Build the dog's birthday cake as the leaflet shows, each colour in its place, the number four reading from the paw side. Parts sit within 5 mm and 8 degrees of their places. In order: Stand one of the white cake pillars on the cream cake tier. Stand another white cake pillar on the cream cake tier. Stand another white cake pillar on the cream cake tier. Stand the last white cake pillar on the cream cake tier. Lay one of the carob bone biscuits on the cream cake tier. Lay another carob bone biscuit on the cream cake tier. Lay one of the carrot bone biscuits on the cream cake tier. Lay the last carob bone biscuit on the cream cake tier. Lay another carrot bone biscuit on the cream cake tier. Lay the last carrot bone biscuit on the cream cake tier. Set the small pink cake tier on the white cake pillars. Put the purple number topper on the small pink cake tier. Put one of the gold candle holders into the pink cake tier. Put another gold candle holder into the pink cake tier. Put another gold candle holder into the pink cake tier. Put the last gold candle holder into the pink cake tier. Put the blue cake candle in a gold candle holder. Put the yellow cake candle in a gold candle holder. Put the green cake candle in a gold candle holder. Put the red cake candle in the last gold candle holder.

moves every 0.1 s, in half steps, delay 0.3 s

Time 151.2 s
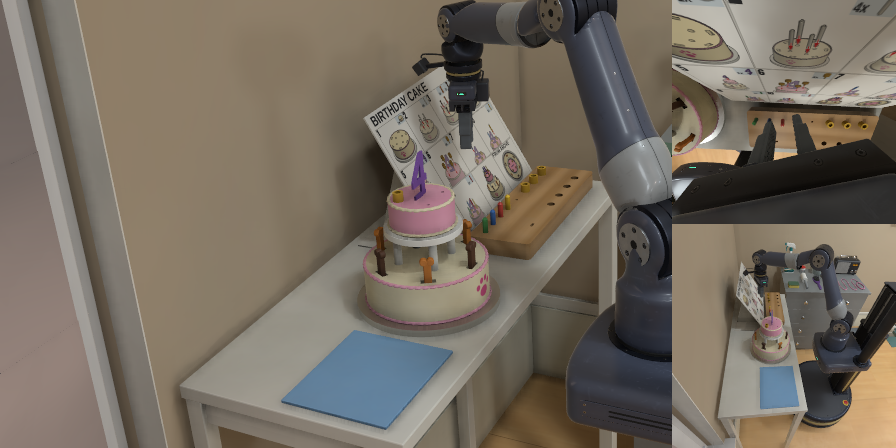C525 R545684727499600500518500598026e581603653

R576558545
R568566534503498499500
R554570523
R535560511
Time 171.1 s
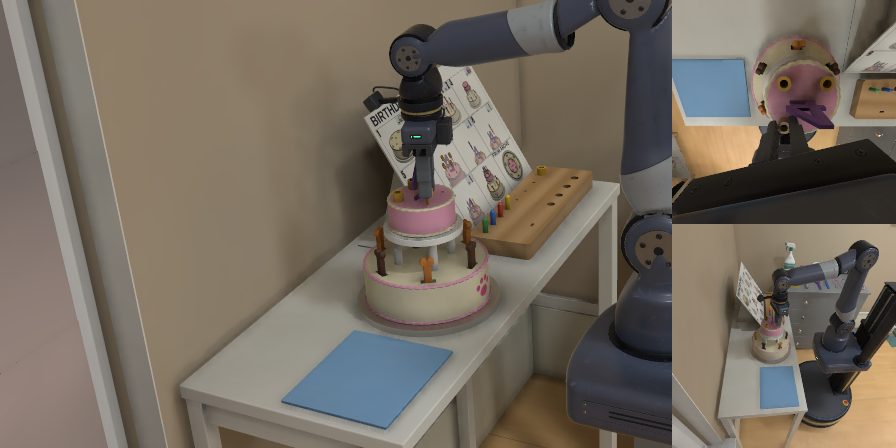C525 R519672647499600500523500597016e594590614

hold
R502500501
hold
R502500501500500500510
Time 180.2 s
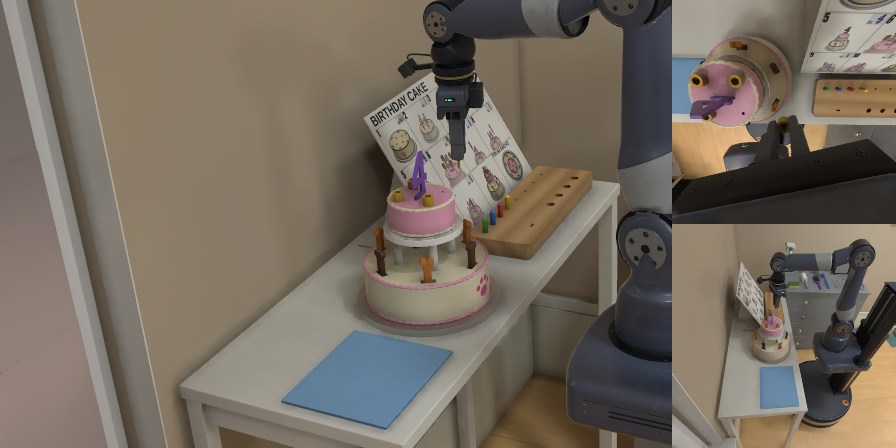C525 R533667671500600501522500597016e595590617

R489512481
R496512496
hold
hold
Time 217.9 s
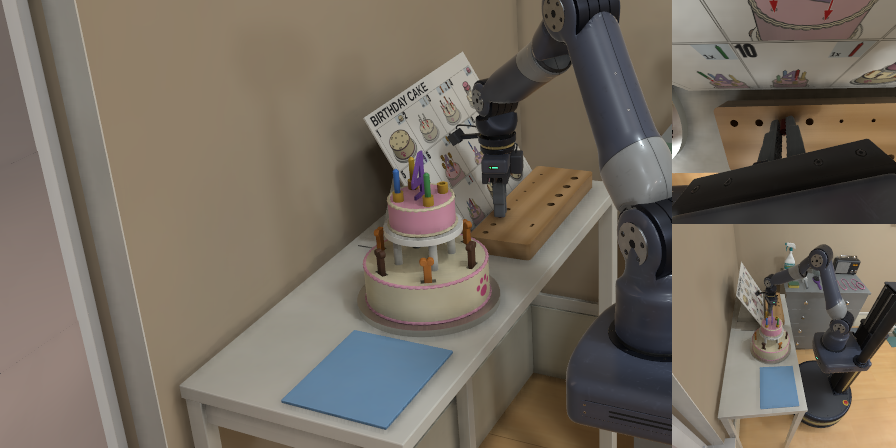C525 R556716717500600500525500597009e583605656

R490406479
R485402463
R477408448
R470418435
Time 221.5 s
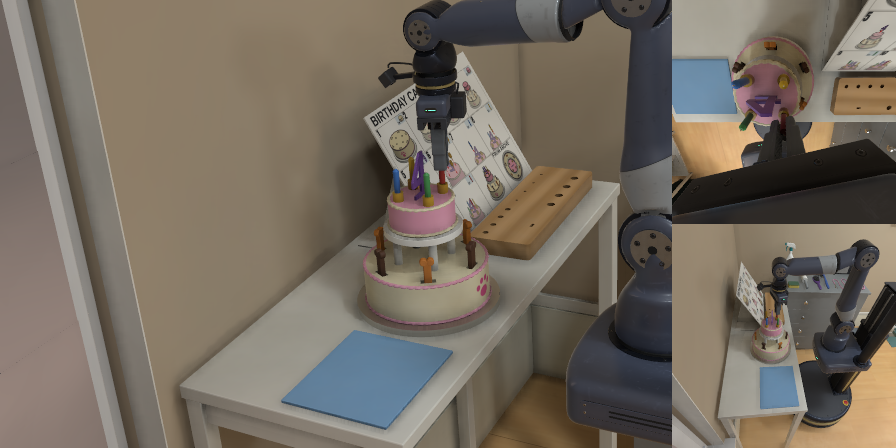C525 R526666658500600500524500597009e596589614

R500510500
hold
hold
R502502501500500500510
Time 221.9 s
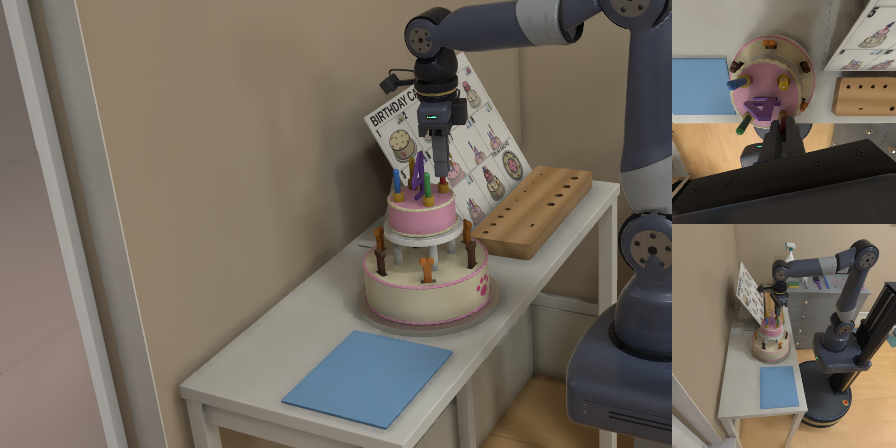C525 R527669658500600500524500597009e596589614

hold
hold
hold
hold
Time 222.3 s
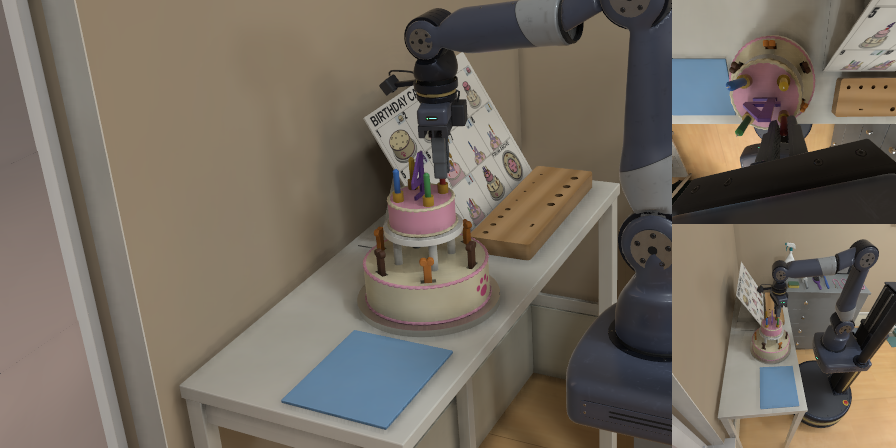C525 R526669658500600500524500597018e596589615

hold
R502478501
R503456499501500503500
R504446496503502508500
R512444486504506513540
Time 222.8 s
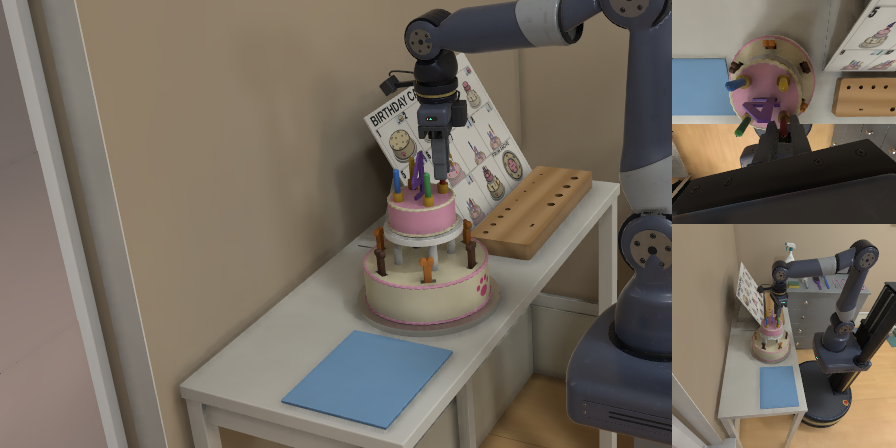C525 R527669658500600500524500597019e596590615

R530444468509512522540
R545452451513518531540
R551468443513518536540
R550482445510516534534
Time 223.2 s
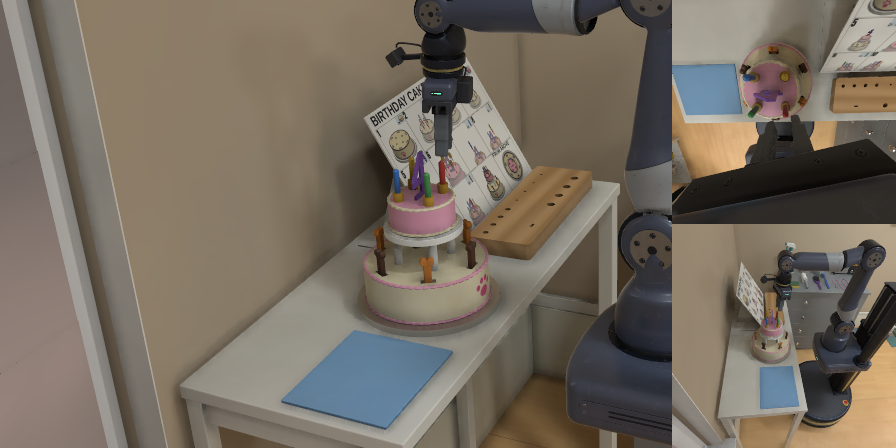C525 R528658657494600502526499597023e602589611

R539496459506512523500
R524506474502508514500
R511510488501504507500
R504508496
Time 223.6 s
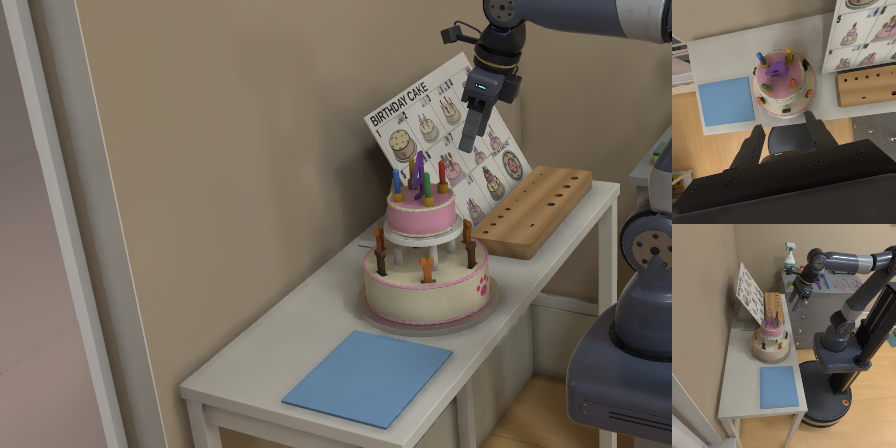C525 R539651644469594515540499592063e628593596

R501504498499500502500
hold
R499500502500500500500
hold
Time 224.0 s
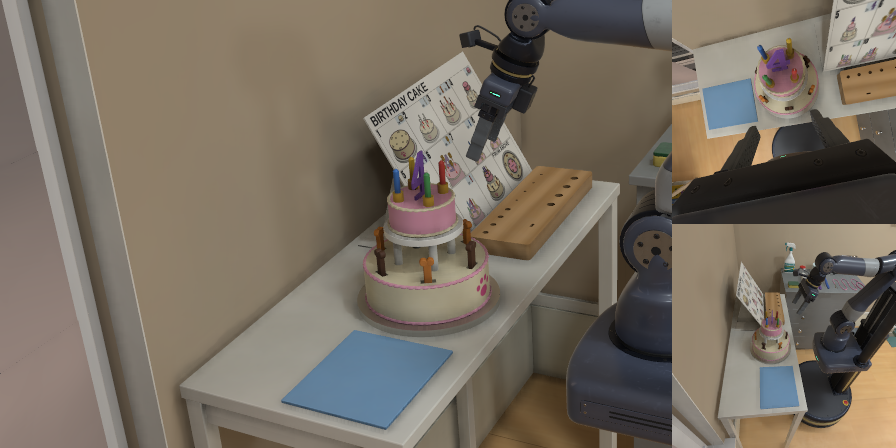C525 R541652641465592517542500591075e636596592

hold
hold
hold
hold
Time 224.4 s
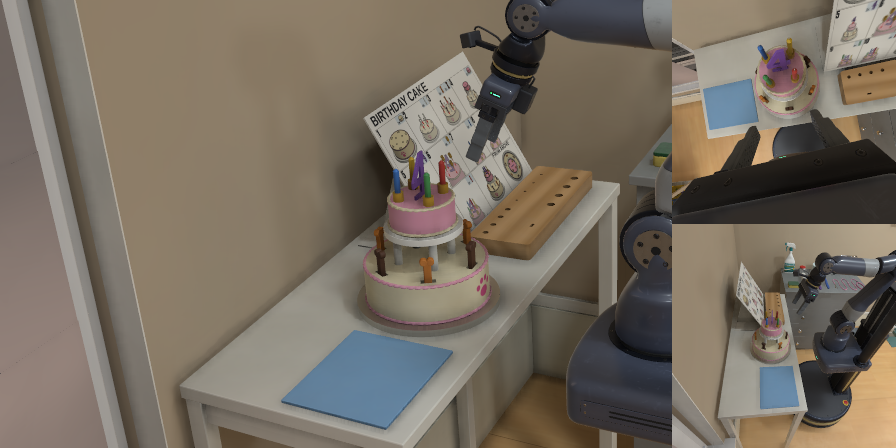C525 R541653641465592516542500591075e636597592

hold
hold
hold
hold
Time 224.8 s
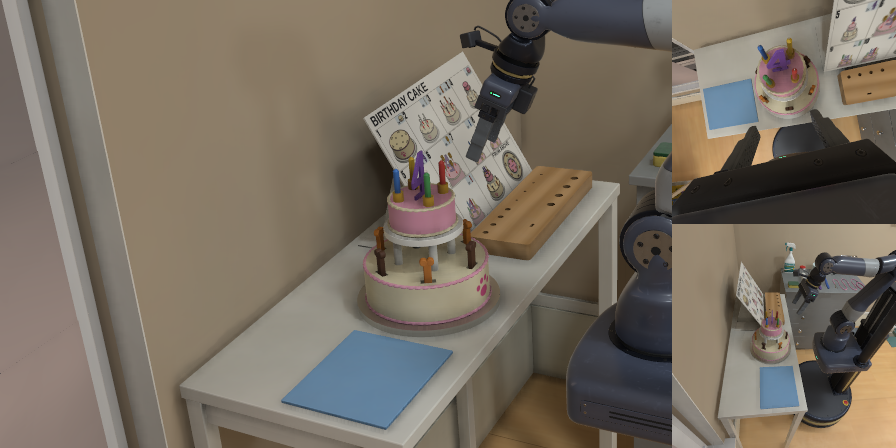C525 R541653641465592516542500591075e636597592

hold
hold
hold
hold
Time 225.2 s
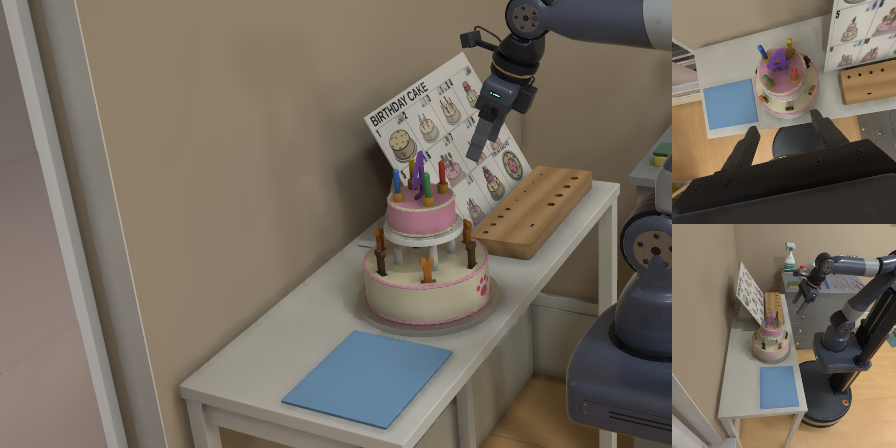C525 R541653641465592516542500591075e636597592

done
